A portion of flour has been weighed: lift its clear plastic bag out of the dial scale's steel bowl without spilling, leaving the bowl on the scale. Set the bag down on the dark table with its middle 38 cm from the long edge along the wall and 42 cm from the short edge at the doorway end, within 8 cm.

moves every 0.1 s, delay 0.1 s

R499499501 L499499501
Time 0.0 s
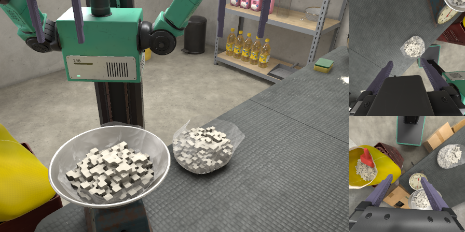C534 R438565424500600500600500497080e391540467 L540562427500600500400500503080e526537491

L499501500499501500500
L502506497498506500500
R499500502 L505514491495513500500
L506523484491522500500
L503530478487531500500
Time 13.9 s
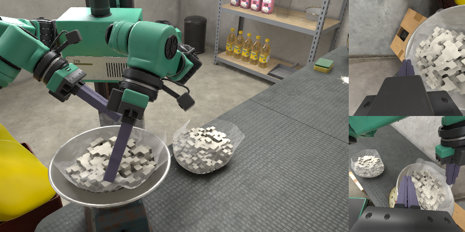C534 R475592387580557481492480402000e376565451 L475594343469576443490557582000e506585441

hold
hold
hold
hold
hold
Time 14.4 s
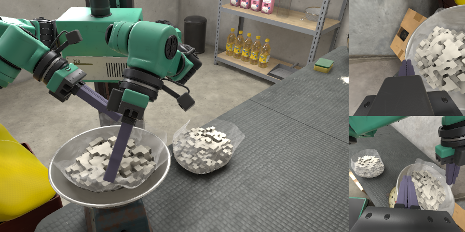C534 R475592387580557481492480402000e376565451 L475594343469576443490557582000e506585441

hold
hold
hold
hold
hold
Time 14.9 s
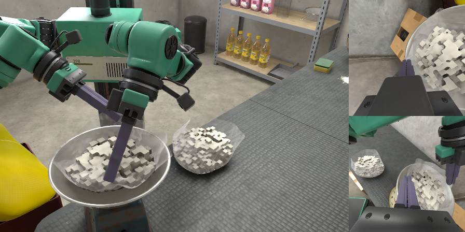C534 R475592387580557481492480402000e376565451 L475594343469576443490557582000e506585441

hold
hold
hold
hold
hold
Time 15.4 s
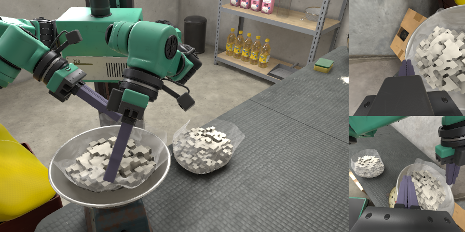C534 R475592387580557481492480402000e376565451 L475594343469576443490557582000e506585441

hold
hold
hold
hold
hold
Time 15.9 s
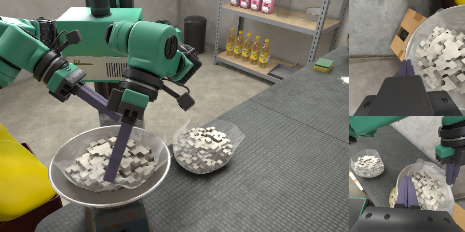C534 R475592387580557481492480402000e376565451 L475594343469576443490557582000e506585441

hold
hold
hold
hold
hold
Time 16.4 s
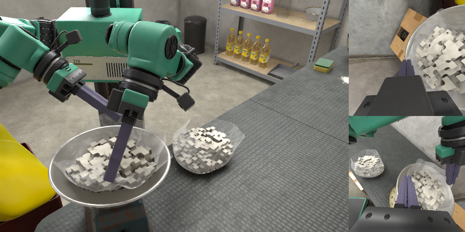C534 R475592387580557481492480402000e376565451 L475594343469576443490557582000e506585441

hold
hold
hold
hold
hold
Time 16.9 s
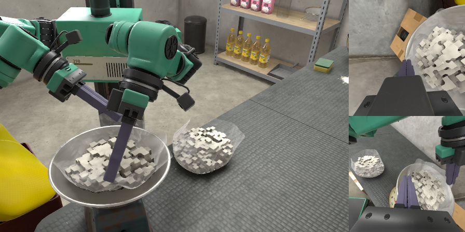C534 R475592387580557481492480402000e376565451 L475594343469576443490557582000e506585441

hold
hold
hold
hold
hold
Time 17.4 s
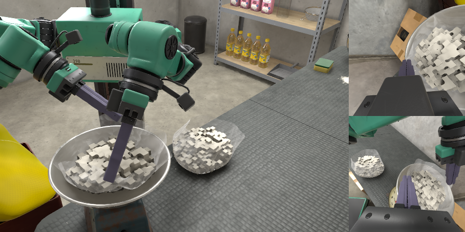C534 R475592387580557481492480402000e376565451 L475594343469576443490557582000e506585441

hold
hold
hold
hold
hold
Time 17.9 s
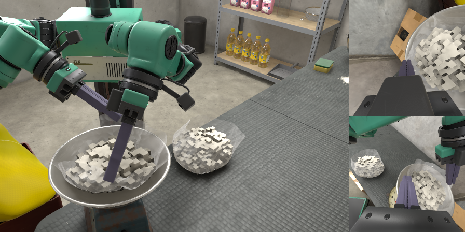C534 R475592387580557481492480402000e376565451 L475594343469576443490557582000e506585441

hold
hold
hold
hold
hold
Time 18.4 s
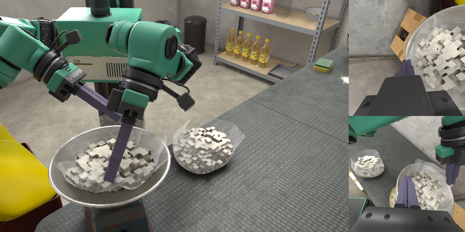C534 R475592387580557481492480402000e376565451 L475594343469576443490557582000e506585441

hold
hold
hold
hold
hold
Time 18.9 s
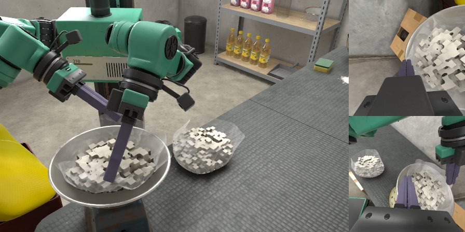C534 R475592387580557481492480402000e376565451 L475594343469576443490557582000e506585441

R499494503498499501500 L501494504499498499500
R499488505495498501500 L504488505499495498500
R499482508492497502500 L506481507500492496500
R497477509490497503500 L507475509501490495500
R498473510489496503500 L509471511501488495500
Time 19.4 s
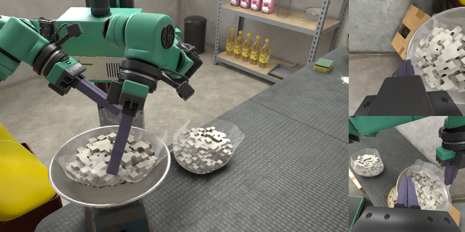C534 R475587388579557479495473404000e376563452 L477589345476577441486557581000e506583442

R501472510488495503500e501486508 L512469511500486494500
R508477509487495503500 L521475510500486493500
R515485508486495503500 L530483510501486493500
R523493504487495503500 L539492510501486494500
R527498502488495503500 L545499509500487494500
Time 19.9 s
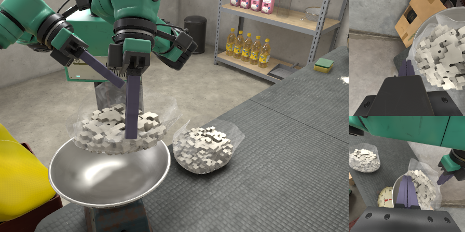C534 R477575392578556472505450413000e377556456 L487576350500579439473559576000e503574443

R530502502488496503500 L548502508500487494500
R531502504487496503500 L547502508501487494500e514500504
R530501505487495502500 L545501508501488494500
R529501506488495502500 L543501509501488494500
R528501505488496502500 L543501509501487494500
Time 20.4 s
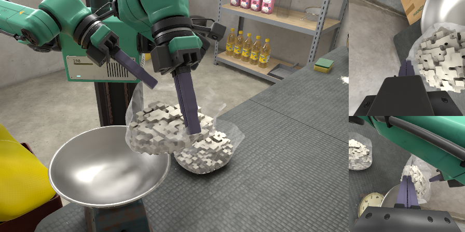C534 R494576393577554467516432428000e388555453 L513577353523579443461561569000e512575444

R528501503488496502500 L544501510500487494500
R528502503488496503500 L546502510500488494500
R528506504488496503500 L545506509501488494500
R526513503489497502500 L543513508501489495500
R524520501490497501500 L540519508501490496500
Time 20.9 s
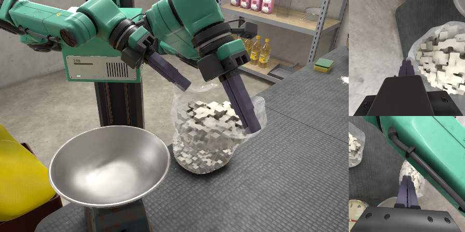C534 R511578394578550462526420447000e401557453 L538579357544576452452565560000e517577446

R525525500491497501500 L537523508501491496500
R526527502492497502500 L535526508501492496500
R525527503492498502500 L534528509501492496500
R523528502492498501500 L533529509501492496500
R516533501494498501500 L525533507501494498500
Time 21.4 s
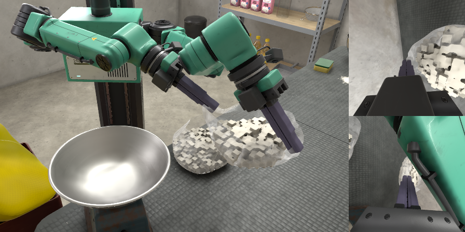C534 R526592394578547459532413462000e414565452 L560593360556574463447567552000e524584448

R509540501495499501500 L515536505501496499500e509516504
R503544501 L507539503e510517506
R498546501 L503541502501500500500e508518507
R497547500 L500543501
R498546499 L499544501501500501500
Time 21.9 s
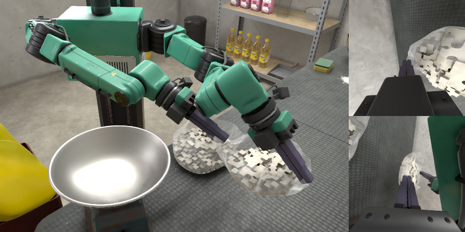C534 R532615394579545458534411469000e420577450 L569615362560574468445566550000e530594452

R498541499 L500539501
R498535501 L501534502
R497528501 L500526503
R497522501 L499520502
R497518501 L498515501500500500500
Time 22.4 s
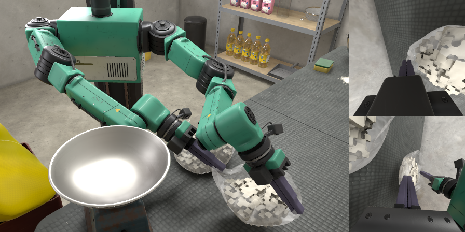C534 R533636394579545458534411469000e421592450 L569636362559575469444565551000e531602454

R496515501 L497513502
R496512502 L497510502
R496509502 L498508502
R497504502 L498503501
hold
